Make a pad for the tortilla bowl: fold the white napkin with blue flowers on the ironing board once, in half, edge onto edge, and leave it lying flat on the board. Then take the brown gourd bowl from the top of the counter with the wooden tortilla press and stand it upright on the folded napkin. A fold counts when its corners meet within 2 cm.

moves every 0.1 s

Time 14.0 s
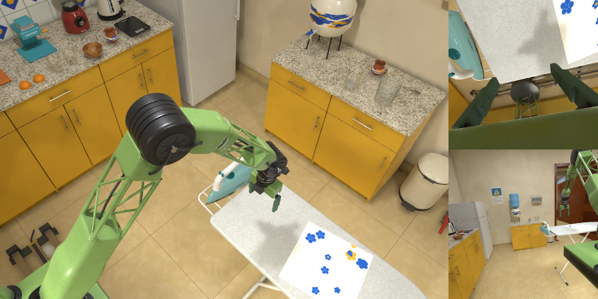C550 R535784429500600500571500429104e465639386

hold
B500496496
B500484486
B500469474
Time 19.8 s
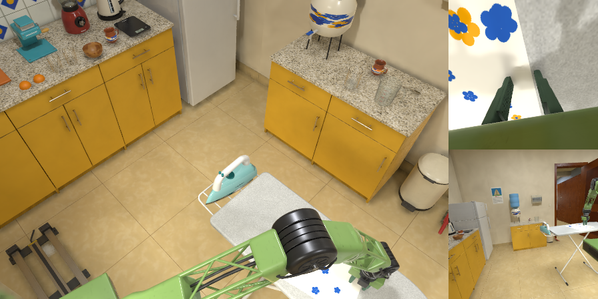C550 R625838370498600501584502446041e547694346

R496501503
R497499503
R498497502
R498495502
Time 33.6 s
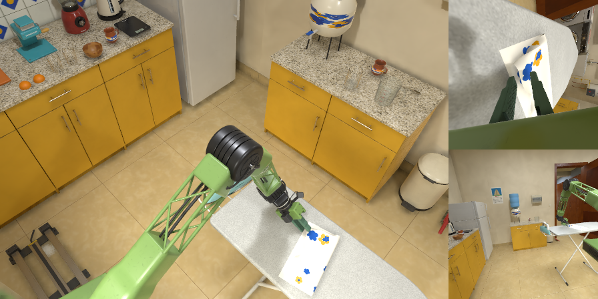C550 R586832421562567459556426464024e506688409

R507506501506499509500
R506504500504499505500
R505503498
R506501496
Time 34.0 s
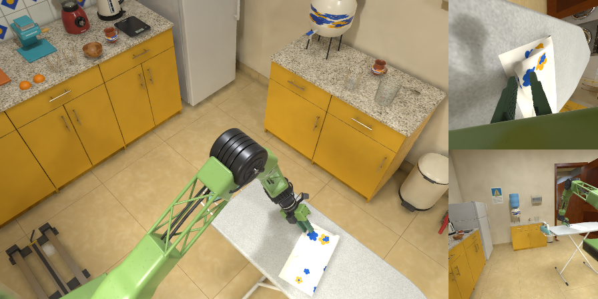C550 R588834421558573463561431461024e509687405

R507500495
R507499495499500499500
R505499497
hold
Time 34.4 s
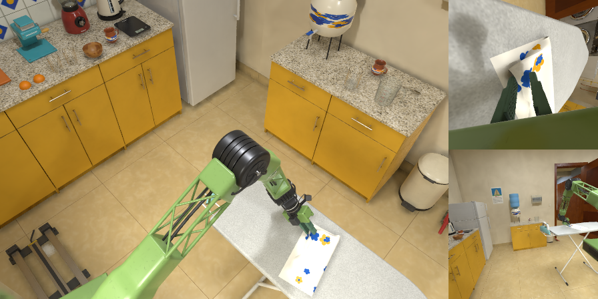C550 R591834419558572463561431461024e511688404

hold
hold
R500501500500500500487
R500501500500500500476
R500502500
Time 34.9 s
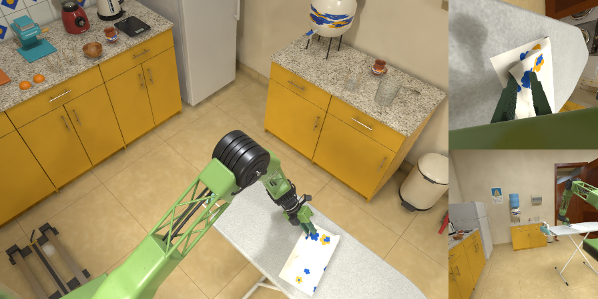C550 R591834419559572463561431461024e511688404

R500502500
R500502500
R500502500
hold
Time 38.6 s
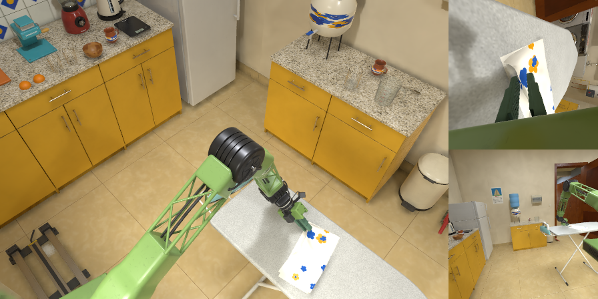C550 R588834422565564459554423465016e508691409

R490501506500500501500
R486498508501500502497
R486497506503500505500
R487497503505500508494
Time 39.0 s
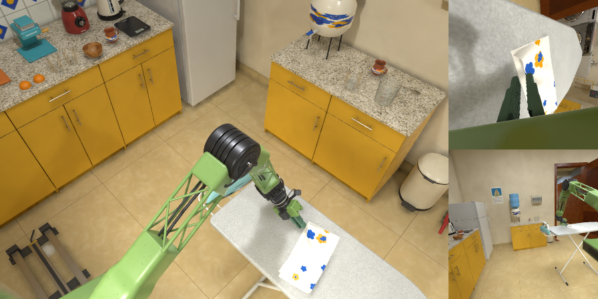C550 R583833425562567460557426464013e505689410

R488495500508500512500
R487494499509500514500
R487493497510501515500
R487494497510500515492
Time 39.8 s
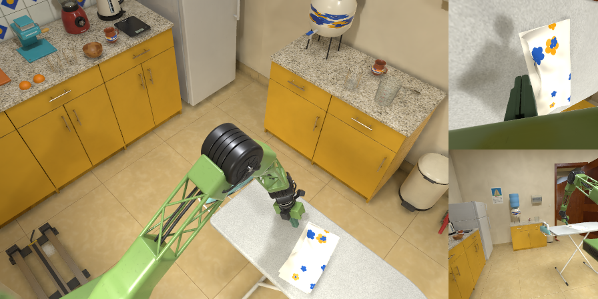C550 R573828423536590477576457451000e504674397

hold
hold
R505501500502500503500
R510503500505500507500
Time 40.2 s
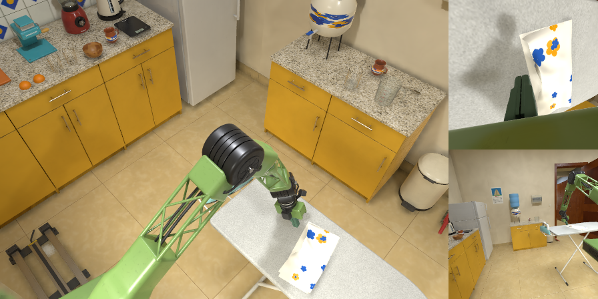C550 R575829424533592479578461450000e505674396

R515504499507500510500
R517503500508500512500
R518503500508500513500
R518504500508500513500
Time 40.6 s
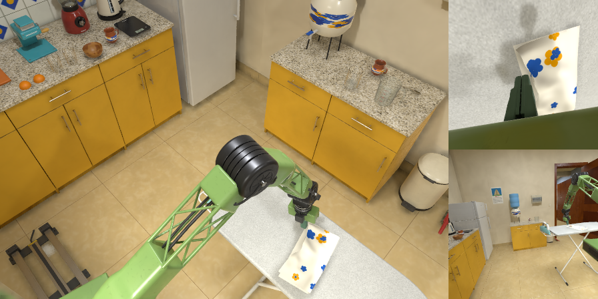C550 R582830424515598490583482447000e514677389

R517506501509500512500
R515510502508500511500
R512514501506500509500
R507518500
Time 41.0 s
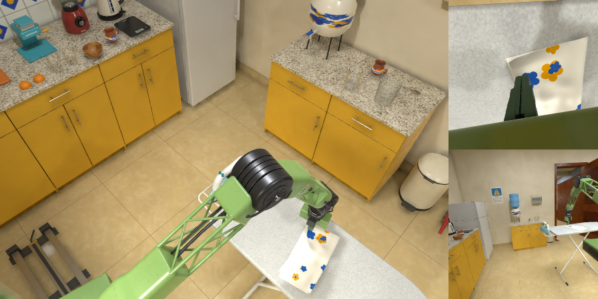C550 R588836424500600499584499446000e523684383

R503517500
R501511503501500500500
R502505505
R502496506
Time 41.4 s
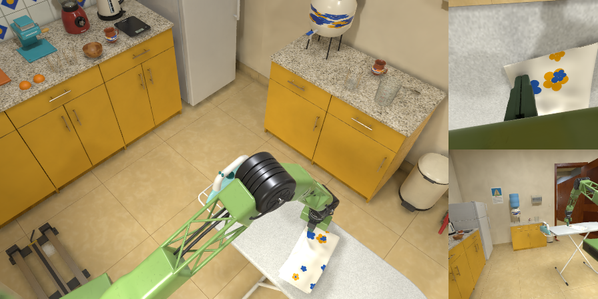C550 R589839426500600500584500446000e526688384

R499487503
R495480495
R488479484
R479487471
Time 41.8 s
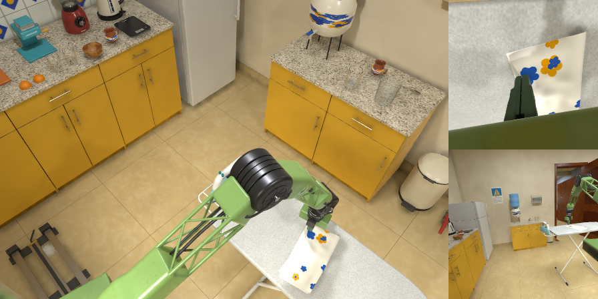C550 R585831421500600500584500446000e523682382

R473496461
R470500456
R469500456
R469499457
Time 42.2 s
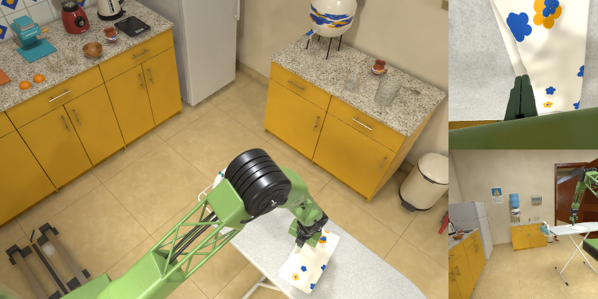C550 R572831402501600501584500446000e519671373

R470501456
R470502457
R474506463
R483514476
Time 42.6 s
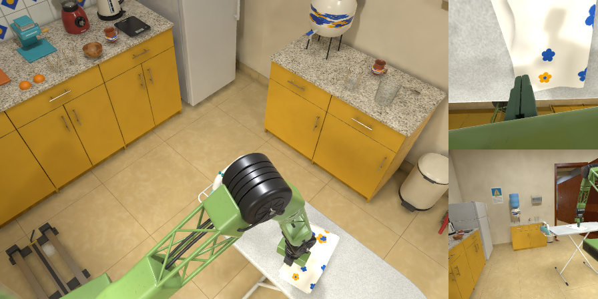C550 R561833385501600501584500446000e518664364

R492521489
R497519496
R499511496
R498504492
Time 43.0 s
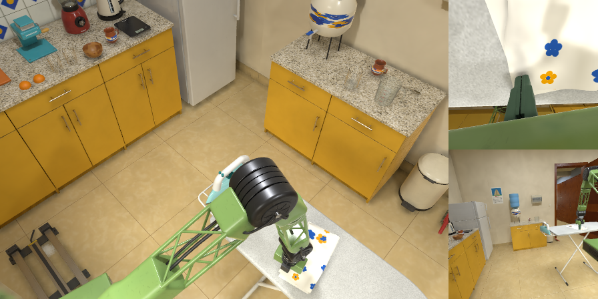C550 R559840382500600500584500446000e522668364

R498502489
R498501487
R498497488
R499487493
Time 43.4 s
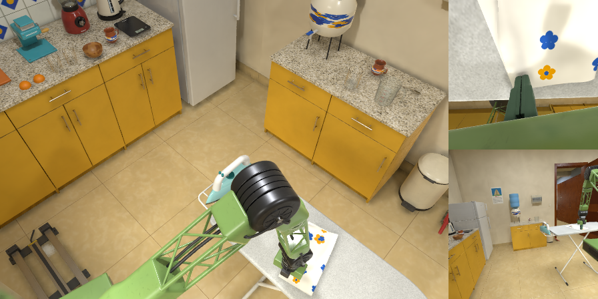C550 R558839377500600500584500446000e523667361

R501476500500501500510
R505469507500503500507
R509465513499507500511
R514460520499510500500
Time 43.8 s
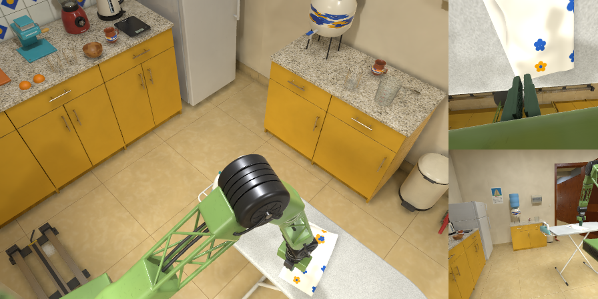C550 R561824381500600500580500440011e515659359

R516458526500512500512
R517458527500513500500
R517458527500514500507
R518457527500514500500
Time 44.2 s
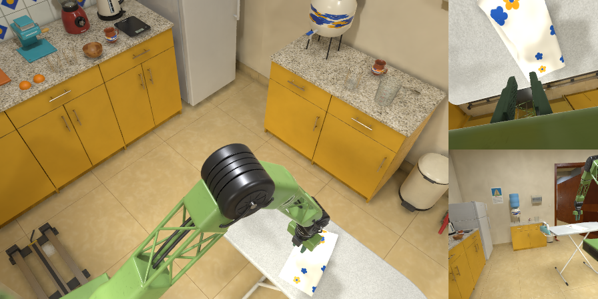C550 R569805393500600500566499425025e507652360

R518458527500513500507
R518459526501513500500
R516461524501512500504
R513468520500510500500
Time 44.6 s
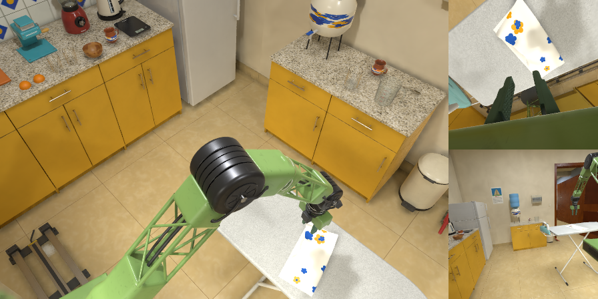C550 R576787404500600500550500414036e501648361

R509478515500507500500
R505489507
R502497501500501500500
hold
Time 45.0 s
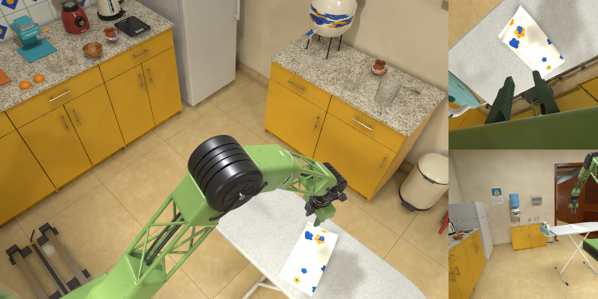C550 R578783407500600500546500411036e500647362

hold
R500511501500496500496
R500524501500492500487
R501538502500488500500
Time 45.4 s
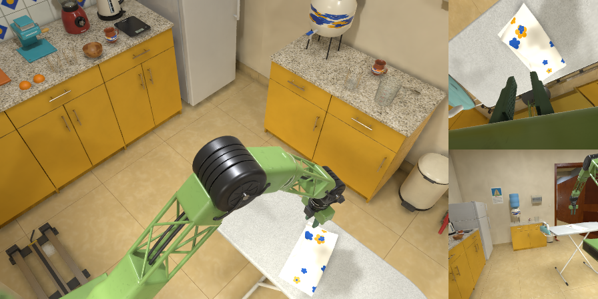C550 R578788407500600500551500414027e502649363

R501545502500485500486
R501549503500483500500
R501551503500483500492
R500550502500483500500
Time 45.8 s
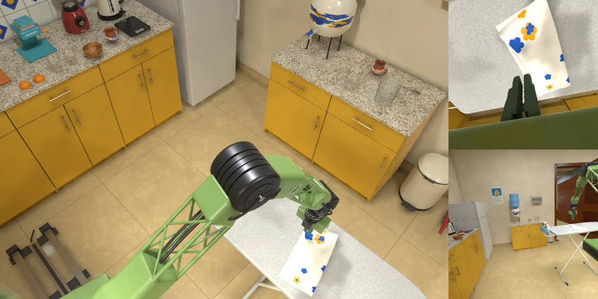C550 R578812409500600500573500432005e511661369

R500549502500484500494
R501540501501487500500
R502531500501491500500
R503525498500495499500
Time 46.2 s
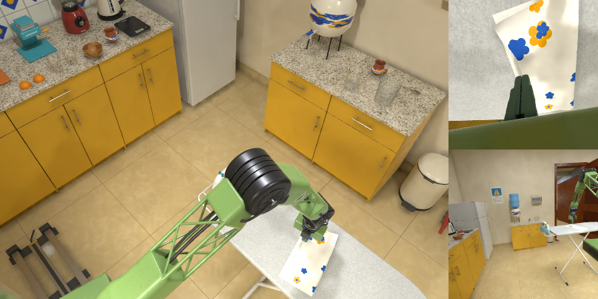C550 R579828409499600500583501445000e519672374

R505522498
R505516497500500500500
R506510496
R506508496
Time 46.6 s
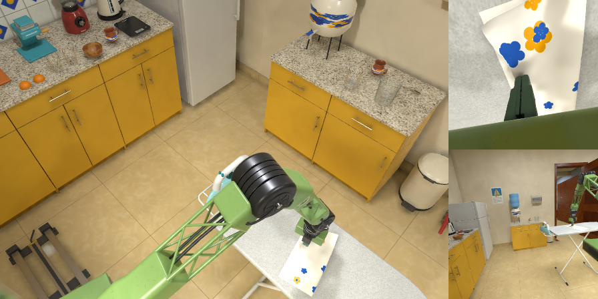C550 R581835408500600500584500446000e524677374

R505509496
R504509497
R503507498
R500506500
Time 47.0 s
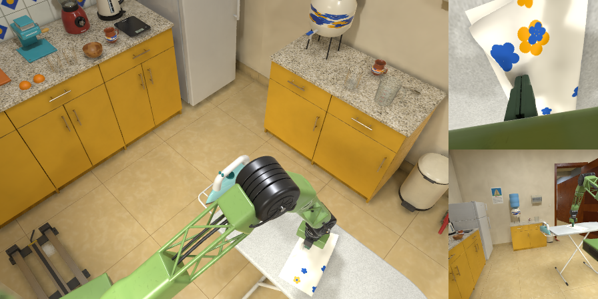C550 R583839406500600500584500446000e526680374

R497505502
R494502504
R492500505
R493497506
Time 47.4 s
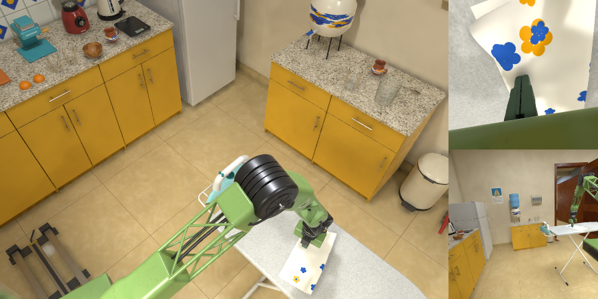C550 R580840408500600500584500446000e525680376

R496492505
R499483506
R502475509
R506472517
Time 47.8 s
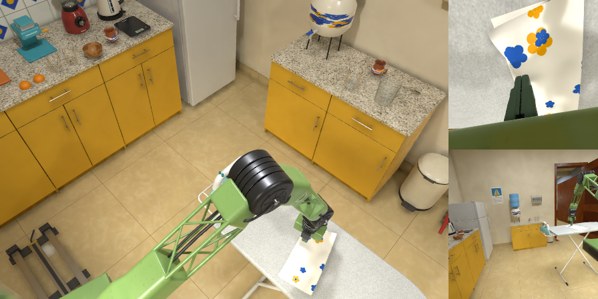C550 R580831412500600500584500446000e522676376

R510474524
R510479524
R508485518
R505492510
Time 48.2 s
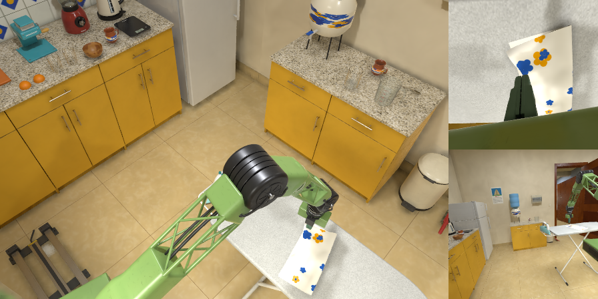C550 R584823421500600500584500446000e519674379

hold
hold
hold
R502509503
R503519506
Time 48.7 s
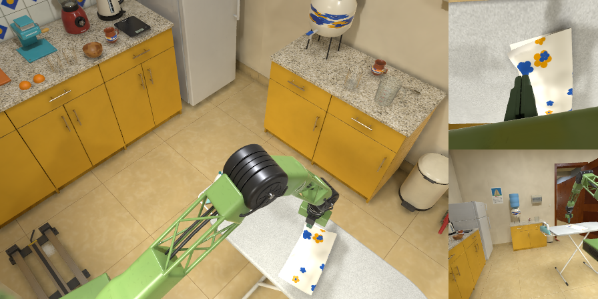C550 R584823421500600500584500446000e519675380

R504528508
R503530506
R502526504
R501520502
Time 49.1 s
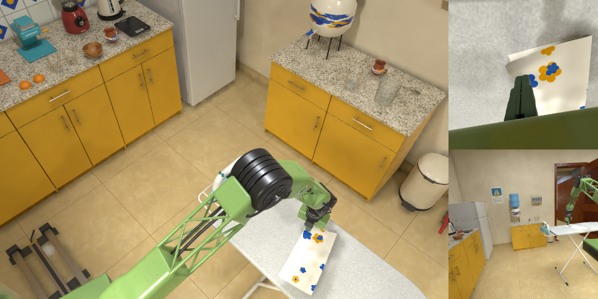C550 R586836424500600500584500446000e524684384

R502512500
R504507500
R508504501
R511500501
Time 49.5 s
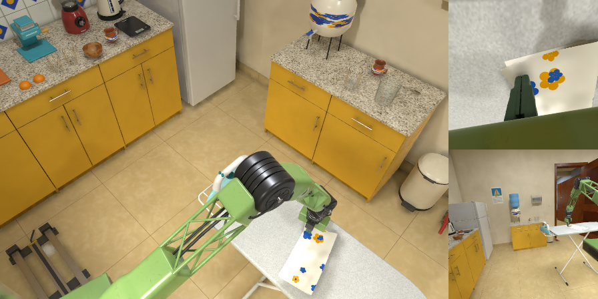C550 R588840425500600500584500446000e526688384

R509492500
R504484500
R500474498500502500500
R497469495500504500510
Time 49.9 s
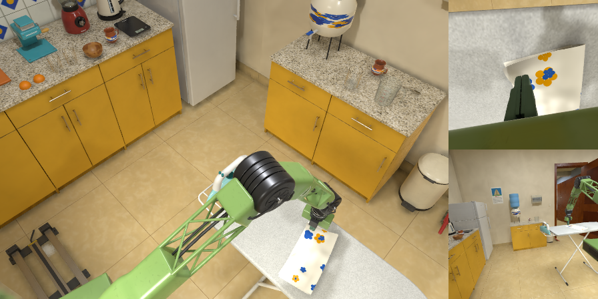C550 R590833424500600500584500445000e524684382

R493462490500508500500
R490457486500512500517
R488455484500514500500
R488455484500514500508
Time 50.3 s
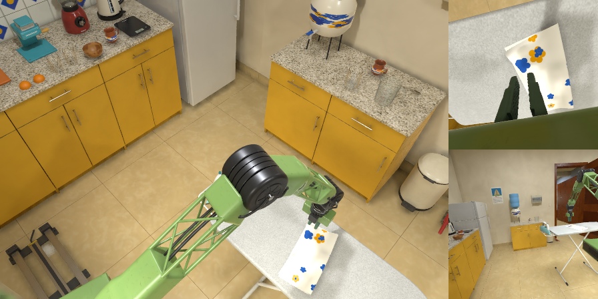C550 R586815419500600500573500432017e517670376

R488454483500514500500
R488454483500514501508
R488455484500514501500
R489458485499513501504
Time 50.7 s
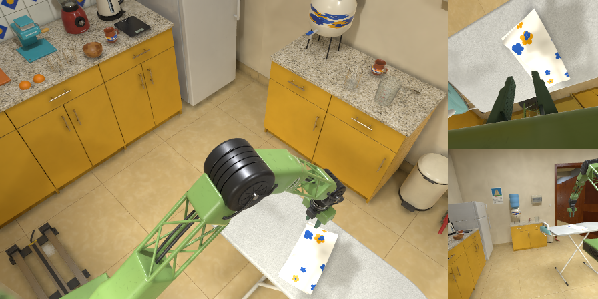C550 R581795411500600501557500418032e506655367

R491466487499511500500
R493475491500508500500
R497486495500504501500
R499496498
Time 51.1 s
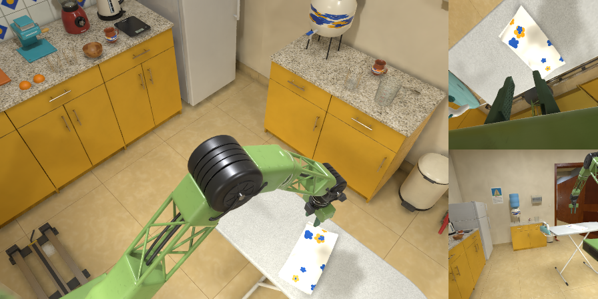C550 R578784407500600500547500412036e500647362

hold
hold
B500501500
B500503501
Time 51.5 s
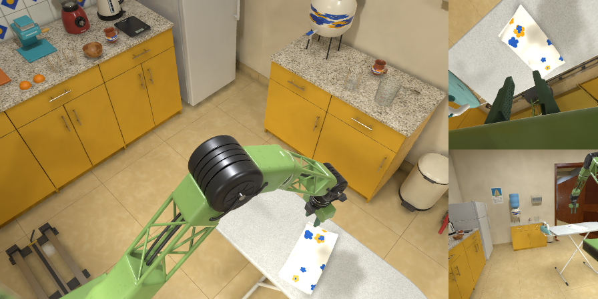C550 R578783407500600500547500412036e500647362

B499506503
B498510506
B497515508
R500500501 B496520510
